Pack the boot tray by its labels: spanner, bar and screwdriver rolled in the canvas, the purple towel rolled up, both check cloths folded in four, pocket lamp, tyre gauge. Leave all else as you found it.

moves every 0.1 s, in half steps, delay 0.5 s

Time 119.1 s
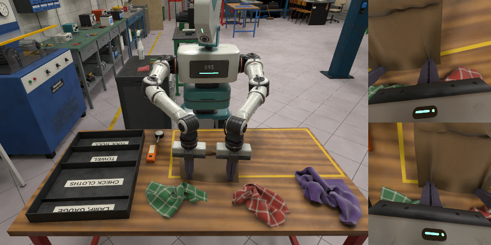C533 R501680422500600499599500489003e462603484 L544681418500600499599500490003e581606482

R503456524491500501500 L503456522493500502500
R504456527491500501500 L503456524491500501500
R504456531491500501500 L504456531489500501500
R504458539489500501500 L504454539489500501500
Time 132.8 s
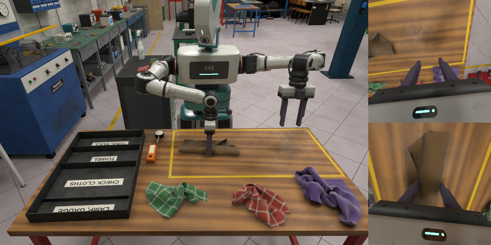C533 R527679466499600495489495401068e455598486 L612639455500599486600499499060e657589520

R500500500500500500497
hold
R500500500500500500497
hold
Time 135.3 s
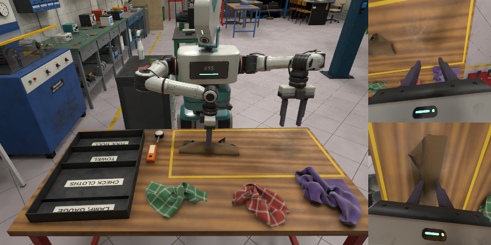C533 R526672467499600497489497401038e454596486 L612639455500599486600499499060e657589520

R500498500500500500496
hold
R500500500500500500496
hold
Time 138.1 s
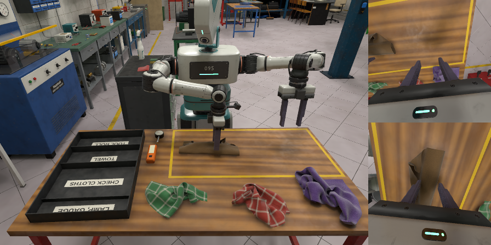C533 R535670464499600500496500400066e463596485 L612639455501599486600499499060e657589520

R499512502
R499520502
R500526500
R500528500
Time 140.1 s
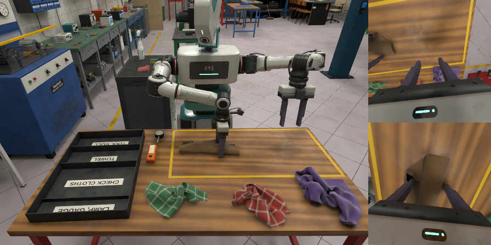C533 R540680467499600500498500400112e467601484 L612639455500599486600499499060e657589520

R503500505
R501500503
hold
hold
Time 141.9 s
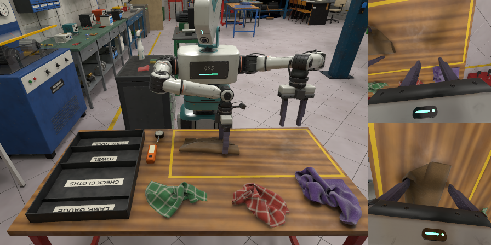C533 R545677471499599487498487401128e471597484 L612639455500599486600499499060e657589520

R536500512
R535498510
R531498508498500499500
R527500507
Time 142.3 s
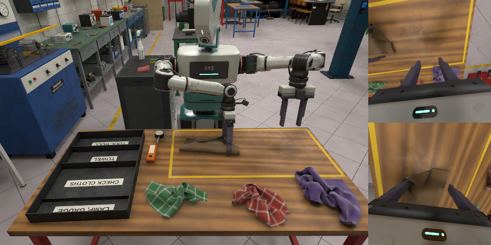C533 R550675473500597477498477403128e476595484 L612639455500599486600499499060e657589520

R520500504
R511498504500500500497
R504492501
R499484497500500500495
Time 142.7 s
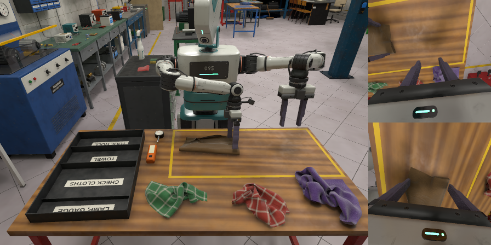C533 R558675475500597477497477403128e484595485 L612639455501599486600499499060e657589520

R495476496502500501505
R491472497504500499497
R489474496
R487478496502500501496
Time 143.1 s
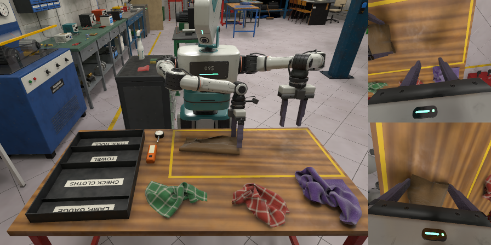C533 R562675476500597476497476403128e488596486 L612639455500599486600499499060e657589520

R481488494504500501500
R472498490506500500496
R457504490506500500500
R445504488506500500495
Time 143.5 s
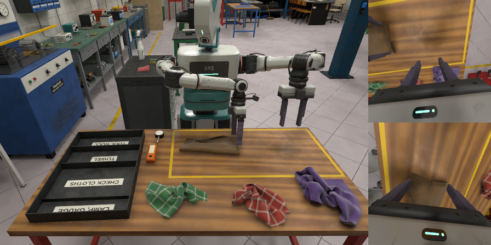C533 R561670476500598478497478403120e487593486 L612639455500599486600499499060e657589520

R435504487506500500500
R427504486506500500496
R423504485508500501500
R423504485508500501496e430498508
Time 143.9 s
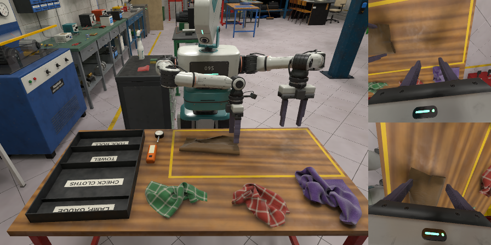C533 R557667474500598481497481402112e482592485 L612639455500599486600499499060e657589520

R424504487506500500500
R428506489506500502495
R436508489506500502500
R444506490504500501496
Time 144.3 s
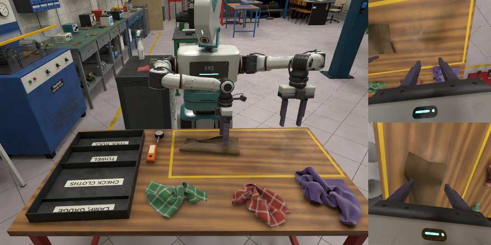C533 R543668471500599485497485401103e468593484 L612639455500599486600499499060e657589520

R456506492504500501500
R470508494
R482512498
R490518499
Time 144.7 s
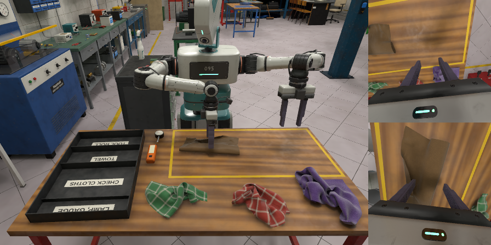C533 R526669468500600490498490401094e452594487 L612639455500599486600499499060e657589520

R494526500
R494528500
R496524501
R496516499
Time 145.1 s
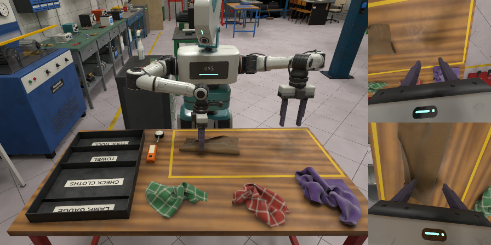C533 R516671466500600493498493400090e444595489 L612639455500599486600499499060e657589520

R498510499
hold
hold
R500500500
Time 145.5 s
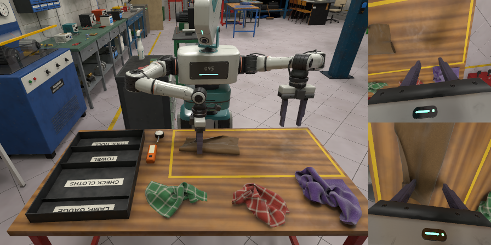C533 R515676466500600493498493400090e442597490 L612639455500599486600499499060e657589520

R500500500500500500509
R499500502498500499500
R497500503496500499519
R496498505494500500500
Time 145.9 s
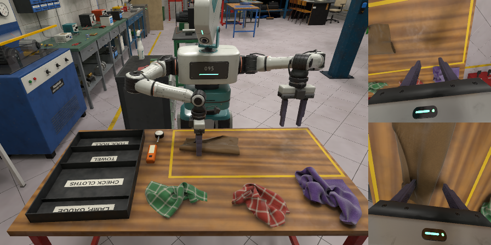C533 R514678466500600493498493400090e442599490 L612639455500599486600499499060e657589520

R497496508492500499529
R495494509494500500500
R492496510494500500509
R494496513494500500500
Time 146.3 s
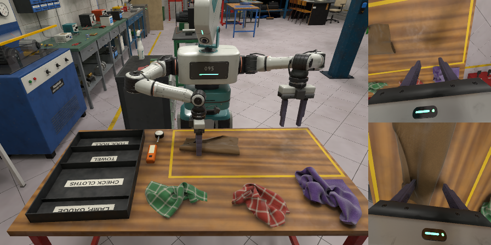C533 R514678467500600492498492400090e442599490 L612639455500599486600499499060e657589520

R495496515493500502500
R492494516493500502500
R489494520494500500500
R487496527
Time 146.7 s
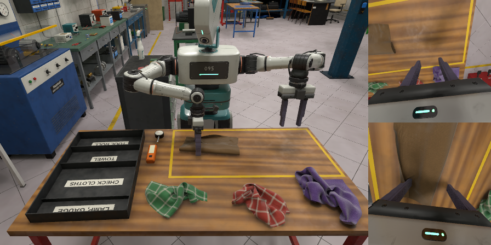C533 R513677468500599487498487401128e440598491 L612639455500599486600499499060e657589520

R485498533496500501500
R484500537496500501500
R484500537496500501500e482492509
R484498535e487490508
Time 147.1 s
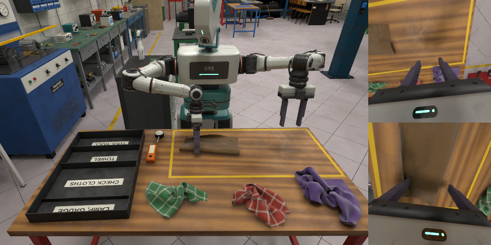C533 R511676472500598482498482402128e438597492 L612639455500599486600499499060e657589520

R485498531497500501500
R487498525496500501500
R490496518
R495492509
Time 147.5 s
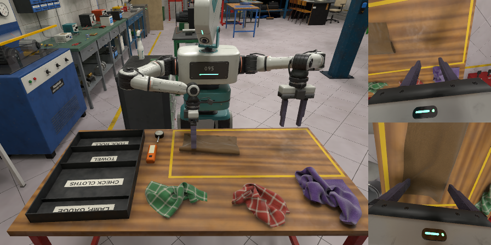C533 R508676479500598478498478402128e434596494 L612639455500599486600499499060e657589520

R499486502
R503480497503500499500
R504476495504500499497
R504476495506500500507
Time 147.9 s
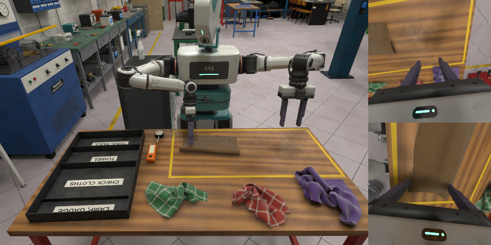C533 R505675486500597475498475403128e432595495 L612639455500599486600499499060e657589520

R506480494506500500490
R508490490506502500500
R511496485504502499488
R519500481506504500500
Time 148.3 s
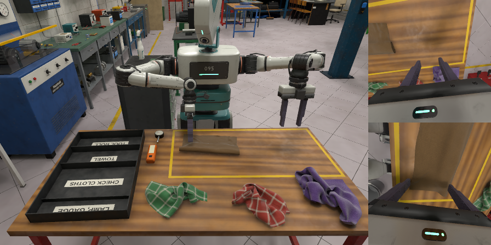C533 R505672486500597476498476403128e431593496 L612639455500599486600499499060e657589520

R525504477508504501483
R530504472509504499500
R535502470511506499494
R538502468511506499500
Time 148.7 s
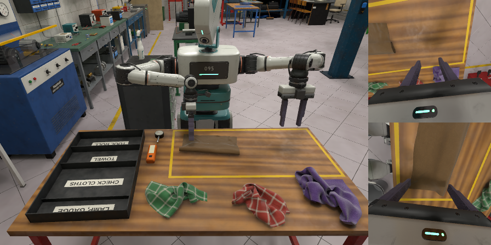C533 R506668484500598481497481402125e431591496 L612639455500599486600499499060e657589520

R541502467509504499494
R537502470509504499500
R532502475509506499494
R526502479507506498500
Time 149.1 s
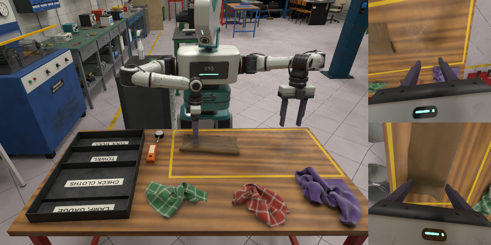C533 R511669479500599486494486401108e437592493 L612639455501599486600499499060e657589520

R520502484507504498500
R511500491
R505500497
hold
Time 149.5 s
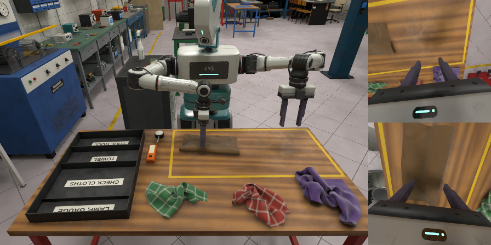C533 R521669472499600496490496401090e446594489 L612639455501599486600499499060e657589520

R500500500500500500500
hold
R500500500500500500496
R501504498
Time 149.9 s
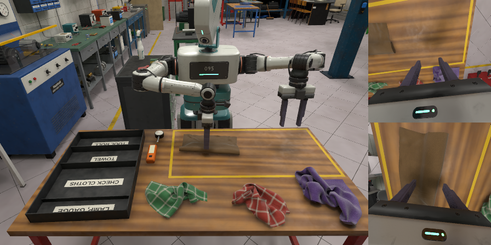C533 R524669469500600500487500401090e451596487 L612639455500599486600499499060e657589520

R501510496500500500492
R501516496503500499500
R499520496
R499520497
R500518500e503502499
R500518500
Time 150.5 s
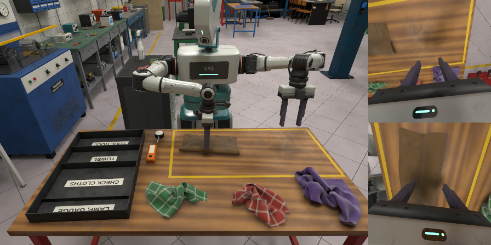C533 R524670469500600500487500401086e451596487 L612639455500599486600499499060e657589520

R499518497500500500503
R499518497
R500516500
R500514500
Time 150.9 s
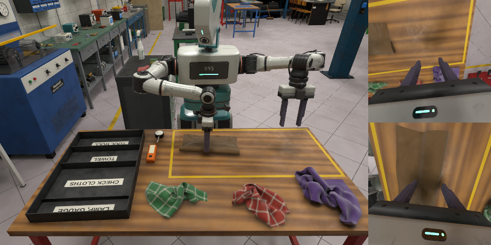C533 R525673468501600501487501401082e451598486 L612639455500599486600499499060e657589520

R500510500500500500495
R502506501
hold
R501500498
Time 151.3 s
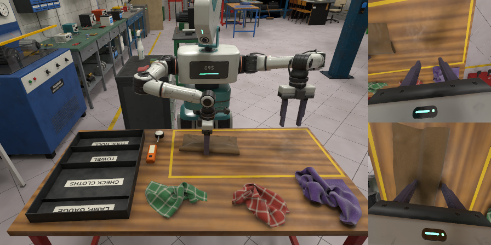C533 R524677468500600501487502401082e452599486 L612639455500599486600499499060e657589520

hold
hold
hold
R500500500500500500492
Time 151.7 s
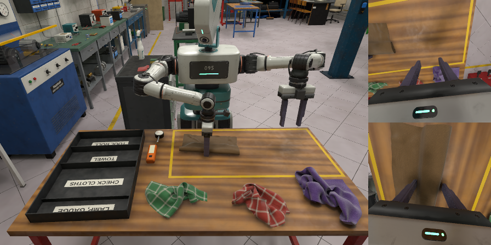C533 R525680468500600502487502401080e452601486 L612639455500599486600499499060e657589520

R499500502500500500483
hold
R500500500499500502475
R500500500
R499502502500500500490
hold
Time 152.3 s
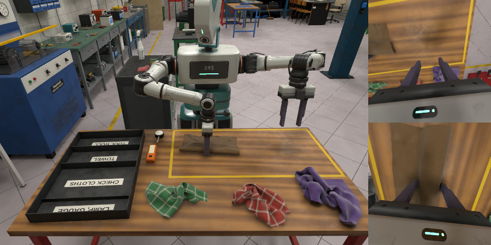C533 R525680468501600502487502401080e452601486 L612639455500599486600499499060e657589520

R497504501500500500491
hold
R499502502500500500492
hold
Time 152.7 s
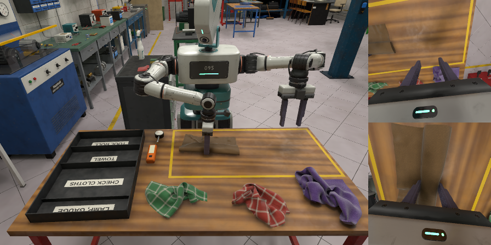C533 R525680468500600501487501401056e453600486 L612639455500599486600499499060e657589520

hold
hold
R499502502500500500490
R499502502500500500490
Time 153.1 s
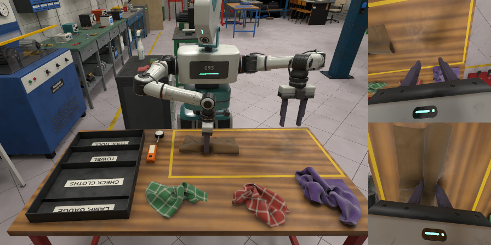C533 R524680468500600501487501401036e452601486 L612639455500599486600499499060e657589520

R499502502500500500490
hold
hold
R499498502
R499494502
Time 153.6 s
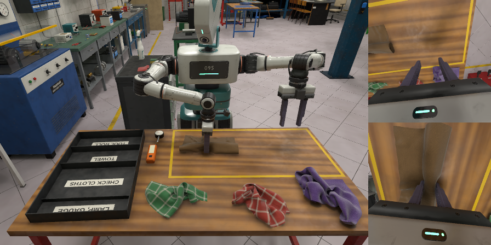C533 R524680468500600501487501401035e452600486 L612639455500599486600499499060e657589520

R499488502
R501484503
R502480501
R499482502500500500490
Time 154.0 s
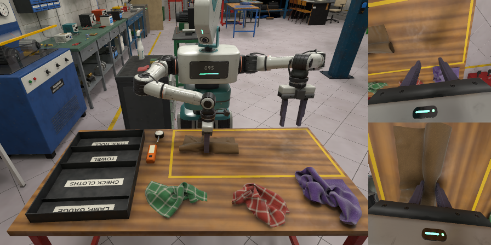C533 R524680468500600501487501401035e452600486 L612639455500599486600499499060e657589520

R499480502500500500490
R499480504502500501490
R499478504502498501490
R497476501502498501490
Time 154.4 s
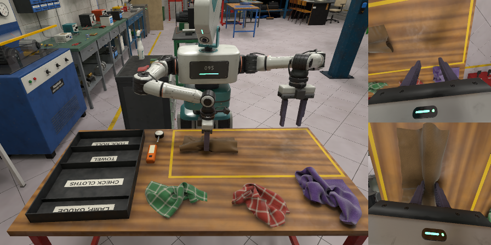C533 R524678469500600501487501401031e452599486 L612639455500599486600499499060e657589520

R497470503503500499490
R496464505503500499490
R494462506502498501500
R493462508502496501500
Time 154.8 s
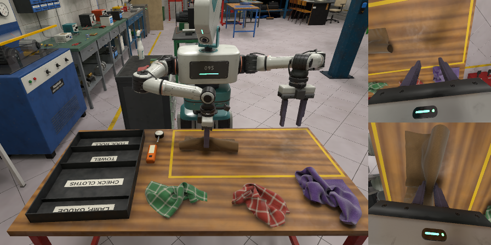C533 R524673470500600502487501401025e451597487 L612639455500599486600499499060e657589520

R493464508504496499500
R494464506
R492464506504498499500
R494468506
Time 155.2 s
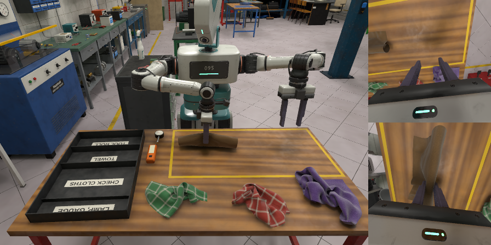C533 R523667470500600503488503401025e450595487 L612639455500599486600499499060e657589520

R496470507504498499500
R496474507
R496480505502498501500
R497484501502498501500
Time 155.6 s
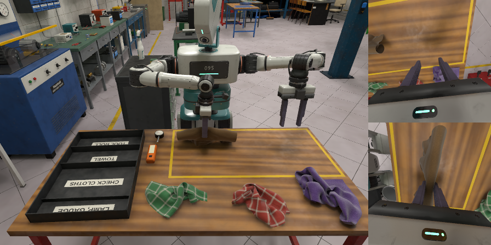C533 R522659472500600505490505401025e449591488 L612639455500599486600499499060e657589520

hold
R500496500
hold
hold
